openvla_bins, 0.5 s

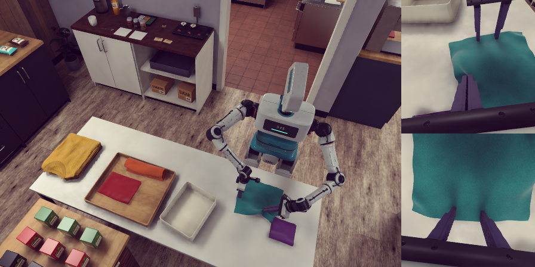R 275 399 1885, 1 64 77, -40 71 -59, 58. L 416 484 1761, -63 30 72, 34 -73 60, 2. Base. Camera 1721, -1 -64 -77

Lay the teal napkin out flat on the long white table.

128 128 128 128 128 128 115 128 127 127 116 124 132 0 128 128 128
